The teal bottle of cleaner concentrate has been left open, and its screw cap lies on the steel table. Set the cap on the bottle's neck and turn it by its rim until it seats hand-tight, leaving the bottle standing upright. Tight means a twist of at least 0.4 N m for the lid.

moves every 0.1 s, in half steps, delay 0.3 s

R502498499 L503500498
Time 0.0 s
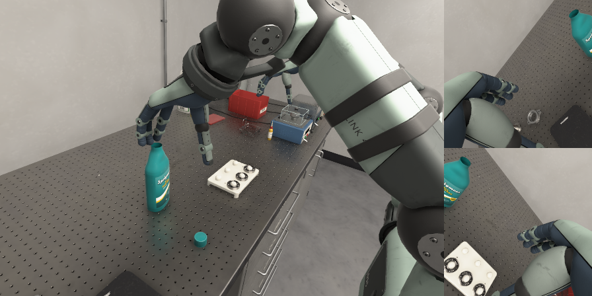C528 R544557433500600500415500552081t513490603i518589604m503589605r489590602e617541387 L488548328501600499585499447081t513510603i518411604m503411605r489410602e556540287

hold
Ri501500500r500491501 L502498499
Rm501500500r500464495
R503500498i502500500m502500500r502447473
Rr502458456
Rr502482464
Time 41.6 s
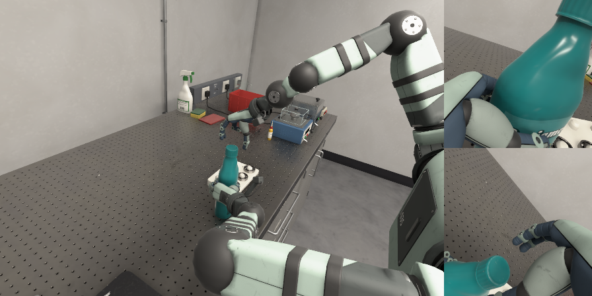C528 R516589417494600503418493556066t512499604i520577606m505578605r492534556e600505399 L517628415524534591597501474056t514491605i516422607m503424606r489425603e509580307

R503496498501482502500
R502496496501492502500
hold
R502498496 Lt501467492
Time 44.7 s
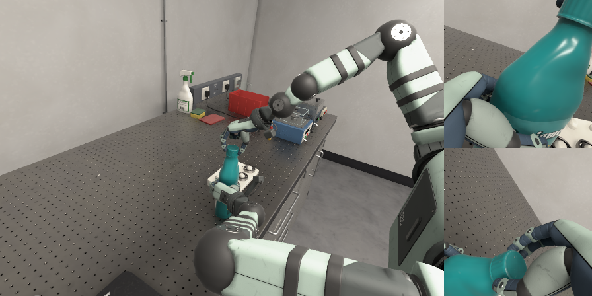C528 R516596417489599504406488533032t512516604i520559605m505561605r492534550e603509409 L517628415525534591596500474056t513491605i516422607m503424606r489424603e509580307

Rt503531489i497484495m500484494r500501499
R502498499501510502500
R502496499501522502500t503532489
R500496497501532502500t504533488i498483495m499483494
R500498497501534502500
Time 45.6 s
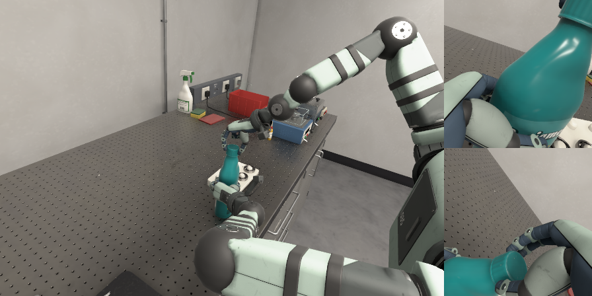C528 R516596417489599506413488549031t509516604i521558605m506562606r492536547e599508403 L517628416525534591596500473056t512491605i517422607m503424606r489424603e509580307

hold
Rt516534488
hold
R503498500500508500500
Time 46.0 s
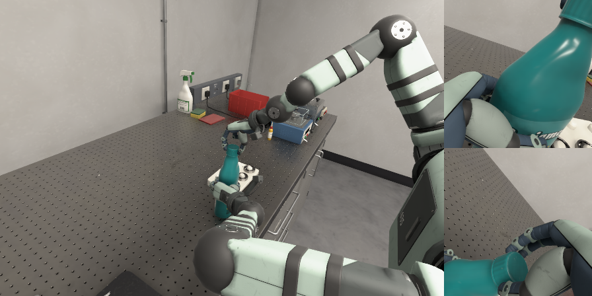C528 R516596417490599507422488561030t505516604i521557605m505562606r492536547e596507400 L517628416526534591596500473056t512491605i518422607m503424606r489424603e509580307

R502496499501516502500t516534487
R503496498501518502500 Lt501467492r501506500
R500498497500516500500t518535487i496485495
R502498499500512500500
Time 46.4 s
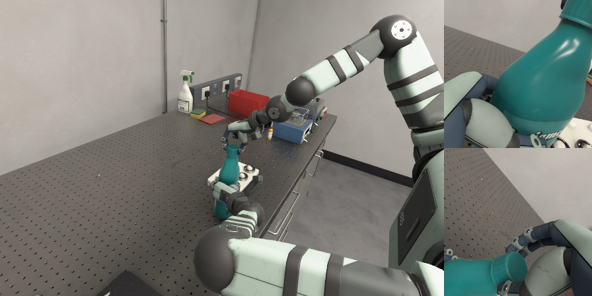C528 R516596418491599507424488563031t506516604i521557605m505562606r492536547e596507399 L517627416526534591596500473056t512491605i518422607m503424606r489424603e509580307

Rt520535486
hold
Rt513534486 Lt503467492i499507501
R502498499 L500498497500500500500
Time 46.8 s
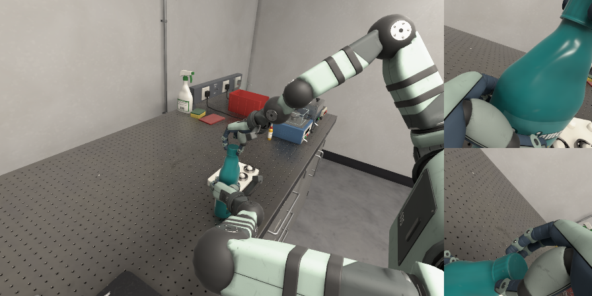C528 R516596417491599508429488569030t511516604i520556605m505561606r492536547e593507397 L517627416526534590596500472056t511491605i518421607m503423606r490423603e509580307

hold
Rt503528489m500481492
Rt492518493i499488496m501483494 L498500497
Rt492507499i500491497 Lt506466492
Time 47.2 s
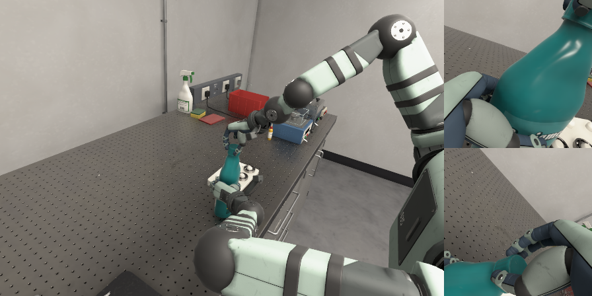C528 R516596417491599508429488570018t523526602i519552604m504559605r492536547e593507397 L518627416527534590596500471056t511491605i518422607m504423606r490423603e509580307

Rt492507499i499490497m500488496
Rt492509496i499488496m499488495
R505502496499498498500t492511495i499487496m499487495 Lt505475496i500504500m499510499r500504500
R505502496500488497500t493512494i499486495m499487494 L494500499500496500500t501492500i500501500m500503500r500501500
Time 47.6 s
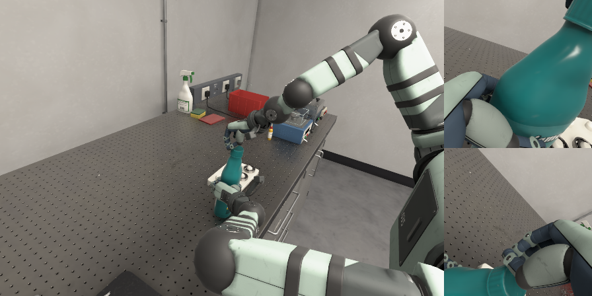C528 R516596418491599509430487570000t525544596i518545603m505548603r492536547e593508396 L518627415527534590596500471056t510492605i518423607m504424606r490424603e509580307

R505502496500478497500t492513493m499488494 L493500498t500499500i500499500m500499500r500499500
R505502496500472500500t491517491i494487494m499489494 L494500499500496500500t500499500i500498500
R505500496500470500500m500491496 L496500498t500498500i500497500m500497500r500498500
R502498499500502500500 L502498499500500500500r500498500
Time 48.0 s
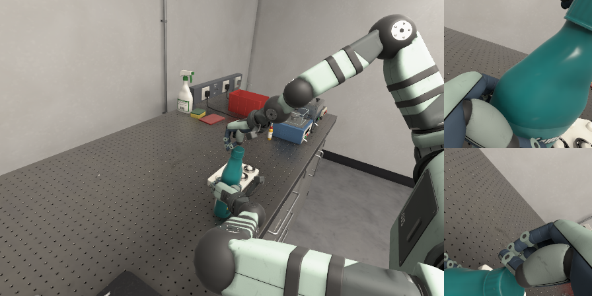C528 R516596418491599509426488567000t528541599i523543604m505542602r492536547e593508397 L518627415526534591596501472058t509495605i518425607m504425606r490424602e509580308

Rt490519490i494487494 Lt501497500i500497499m500496500r500496500
Ri494487494 L499498496t502501500i500491497m500493500r500493500
Ri496486494 Lt504507500i500486495m500490500r500490500
Ri498485493m500497498 Lt505511499i500482492m500489498r500489498
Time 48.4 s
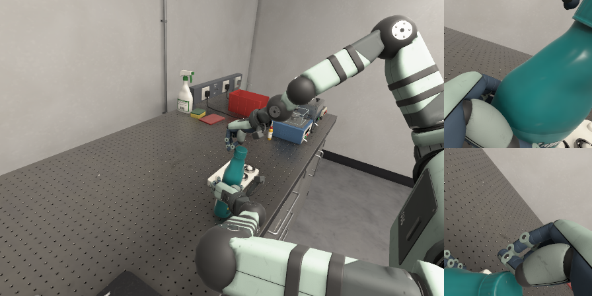C528 R516596419490599508422487561000t528542599i522542604m504535600r492536547e596508400 L518627416525534591596501473065t509499604i518421607m504422606r490422603e509580307

Lt505514497i500482490m499489496r499489496
Ri498485492 Lt503515494i500483489m499489494r499489494
Rt491516491i496485493m500498499 Lt501512494i500485488m500489494r500490494
Lt499508495i500490492m500489493r500490493
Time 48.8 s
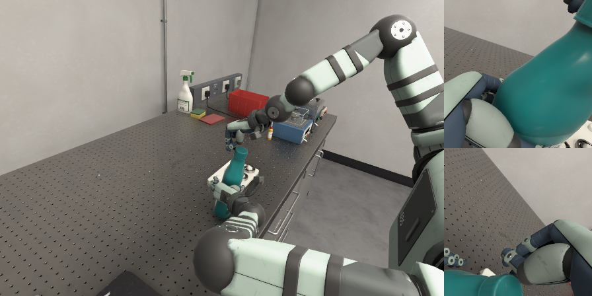C528 R516596418490599508422488562000t526545598i518542605m504533599r492536547e596507399 L518627415525534591596501473081t512509603i518408603m504410605r490410602e509580307

Lt496506495m500489492r500490493
Rt491517490m500498500 Lt498508493m500491493r500492494
Rt491518490 Lt500507493r500494495
Ri496485492
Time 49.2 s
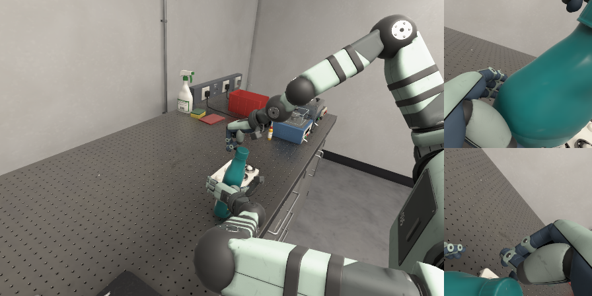C528 R516596418490599508422488562000t526544599i519541605m504532598r492536547e596507399 L518627415525534591596501473081t514523597i518391591m503397597r490397594e509580307

Rm500499499
Rt491518489i496484492 Lt500501499
R499498498t495515491i497486494m500501501
R491498501t492499500i501502500m501516506r500499503
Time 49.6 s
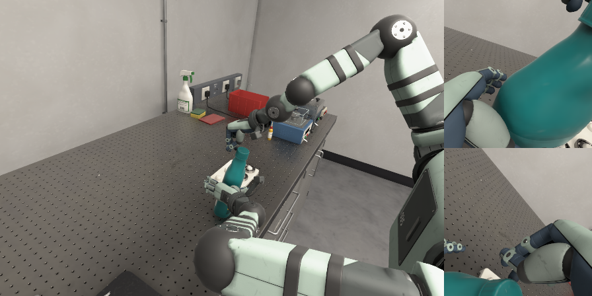C528 R516596418490599508422488562000t526545599i519541605m504530598r492536547e596507399 L518627415525534591596501473081t513530590i518390590m503389591r489389588e509580307

R484496505t490471507i503524502m501533509r500498506
R480494507t490463506i503535501m501540506r500498507
R480490507t490466504i502529500m500529502
R486480505t491471498i499517498m500518499r500500503
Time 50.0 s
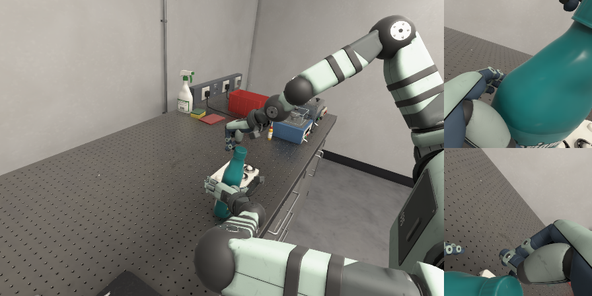C528 R515596418490599508422487562000t526542600i519543606m504539602r492535549e595508399 L518627415525534591596501473081t513531589i518390590m503389591r489389588e509580307

R497470500500496500500t492479496i499508497m500508499
R509464496500484500500t493484495
R520470490500472500500t498495498
R527478490500466500500t501504501
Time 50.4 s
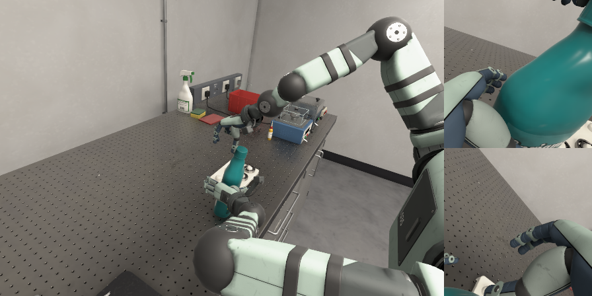C528 R510593420490599508422488561060t514502605i520574607m505576606r492534555e593509399 L518628415525534591596500473081t513531589i518390590m503389591r489389588e509580307

R529486489500466500500t503508503
R525494490500472500500t502507502
R516496491500480500500
R508498494t501502500
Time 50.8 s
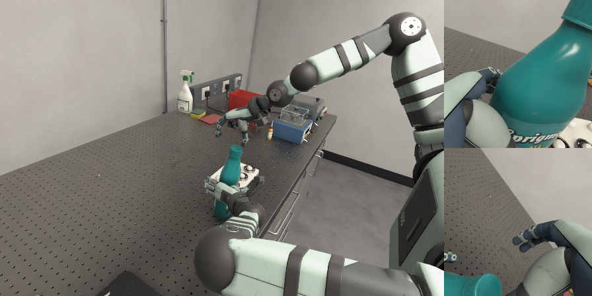C528 R515588418489599506411488544070t511495603i520578606m505578605r492534555e602506402 L518627415525534591596501473081t513531589i518390590m503389591r489389588e509580307

hold
hold
R500498497500500500500
hold
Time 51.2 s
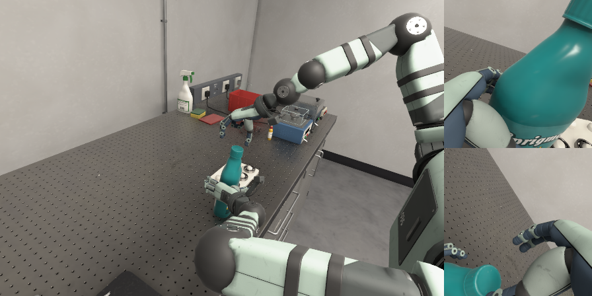C528 R517587417488599504407487534065t512501605i520578606m505578605r492534555e608505406 L518627415525534591596501473081t513531589i518390590m503389591r489389588e509580307

hold
hold
hold
hold
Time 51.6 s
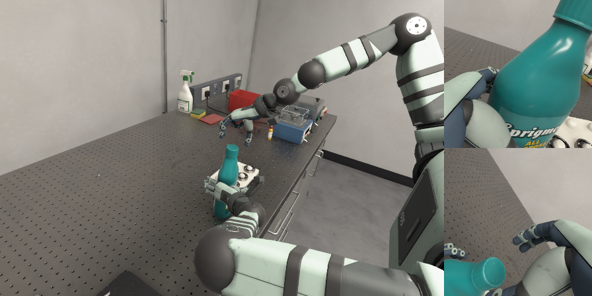C528 R517587417488599504407488533064t513501604i520578606m505578605r492534555e608505406 L518627415525534591596501473081t513531589i518390590m503389591r489389588e509580307

R503498498
hold
hold
hold
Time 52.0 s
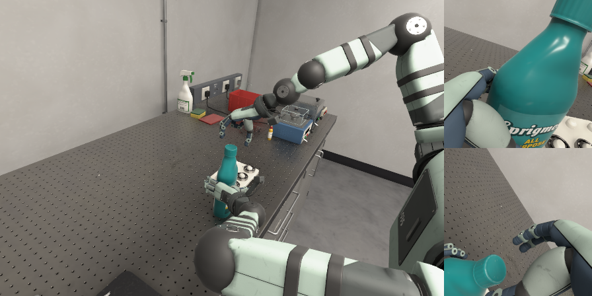C528 R517587417488599504407488534064t513501604i520578606m505578605r492534555e608505406 L518627415525534591596501473081t513531589i518390590m503389591r489389588e509580307

hold
hold
hold
hold
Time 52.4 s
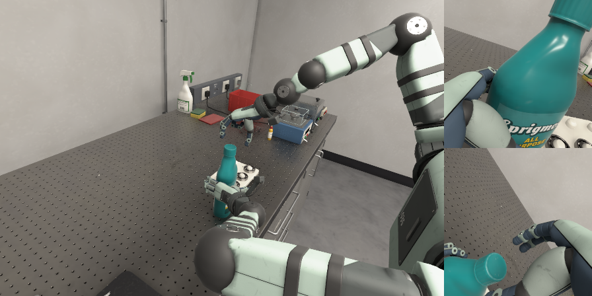C528 R517587417488599504407488534064t513501604i520578606m505578605r492534555e608505406 L518627415525534591596501473081t513531589i518390590m503389591r489389588e509580307

R493510498t500501500m500499500 L498496487
R486524498499498498500t500505500i500497500m500496500 L494494472
R489534498t500505500i500496500m500495500 L491494460
R496536498t500505500m500495500 L488494449
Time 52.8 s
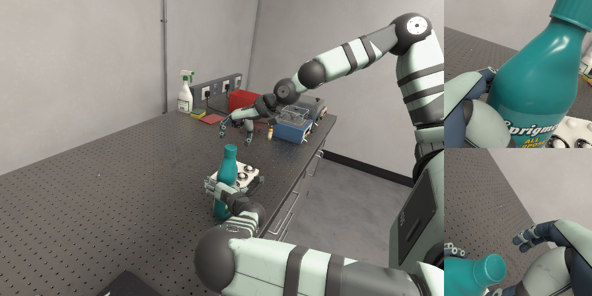C528 R517587417488599504407488534064t513501604i520578606m505578605r492534555e608505406 L518627415525534591596501473081t513531589i518390590m503389591r489389588e509580307

R500532497t500505500i500496500m500495500 L485490439
R502522496t500505500i500496500m500495500 L484486430
Rt500505500i500496500m500495500 L484486427
Rt500505500i500496500m500495500 L484488427
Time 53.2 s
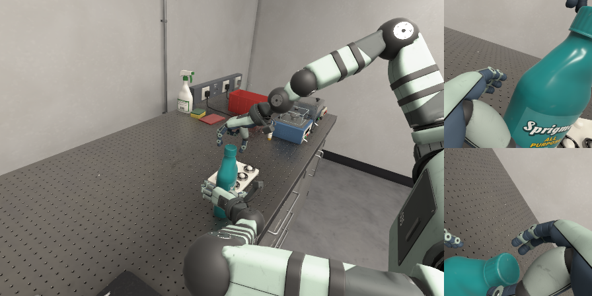C528 R515595417489599503406489533054t513506604i520574606m505572605r492534555e603508407 L515626406525534591596500473081t513531589i518390590m503389591r489389588e506578302

Rt500504500i500496500m500495500 L486490436e488494442
R502500499t500504500i500496500m500495500 L488490447
Rt500504500i500495500m500495500 L491494460
Rt500504500i500495500m500499500 L494496472
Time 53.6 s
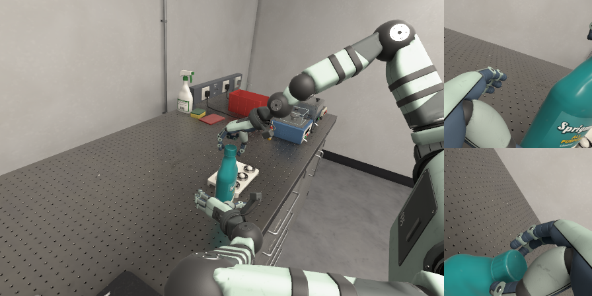C528 R515597417489599504406489533043t513512604i520569606m505566605r492534555e602510408 L512624391525534591596500473081t513531589i518390590m503389591r489389588e502573290

Rt500499500i500494500 L499496486
Ri500494500
Ri500494500
Rt500512498i499494498m500494498r500500499 L502500499
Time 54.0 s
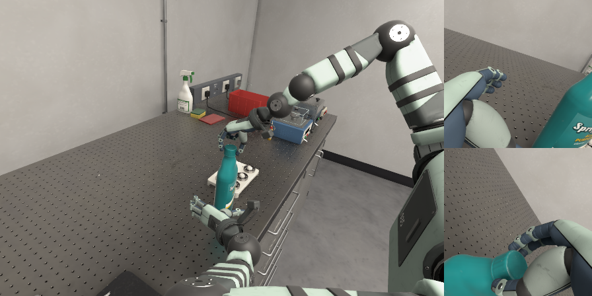C528 R515597417489599504406488533036t513515605i520564606m505563606r492534555e602510408 L510623384525534591596500473081t513531589i518390590m503389591r489389588e501572281

Rt501521496i499491497m500490497r500500497
Rt501517497i499493498m500493498
Rt501518496i499491498m500491498
Rt501521494i498489497m500489497r500500498
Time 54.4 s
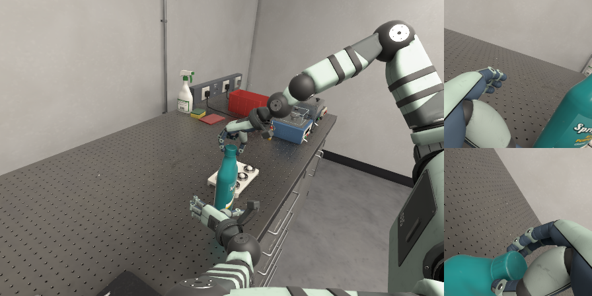C528 R515597417489599504406489533033t513515604i520559605m505562605r492534555e602510408 L510622384525534591596500473081t513531589i518390590m503389591r489389588e500572280

Rt502523494i498488497r500500498
Rr500500498
Rr500500498
R503498500r500500498 L504500502
hold
Rr500501498
L503498498
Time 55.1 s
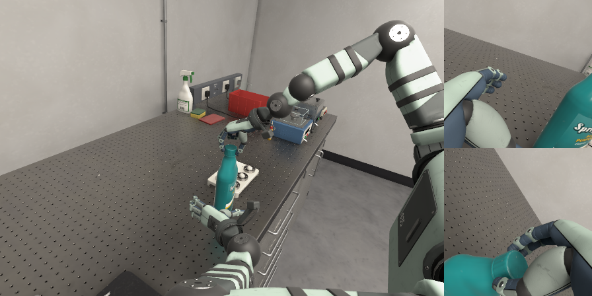C528 R515597417489599504406489533032t513517604i520560605m505562605r492534550e602510408 L510622383525534591596500473081t513531589i518390590m503389591r489389588e501572280

hold
R503496500
R503492500501500502500r500501499
R500486500
R492480499t502524493m499488496
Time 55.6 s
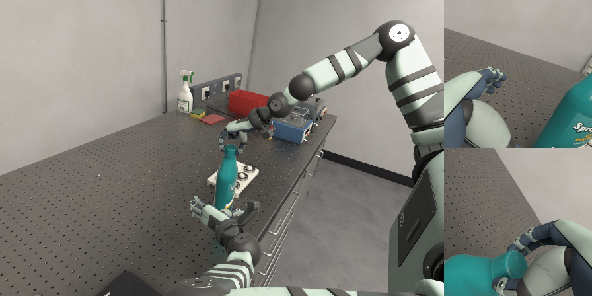C528 R515597417489599504406489533032t513517604i520560605m505562605r492535548e602510408 L510623384525534591596500473081t513531589i518390590m503389591r489389588e501572280

R479478498t502528491i499486496m499486495
R469478495t503531489i498485495m500485494
R460478497t503532488i498484495m500484494
R453484497
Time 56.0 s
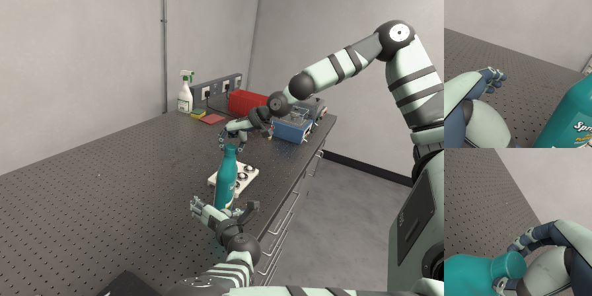C528 R514596418489599504406489533032t513516604i520559605m505562605r492536547e602510408 L510623384525534591596500473081t513531589i518390590m503389591r489389588e501572280

R443488500
R433492499500500503500
R423490499
R416492500
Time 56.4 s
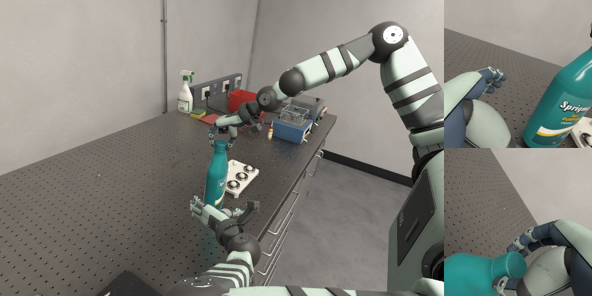C528 R506593418489599504406488533031t513517604i520559605m505562605r492536547e596511405 L510622384525534591596500473081t513531589i518390590m503389591r489389588e501572280

R414490501501502502500
R418490500
R428488500
R440488502
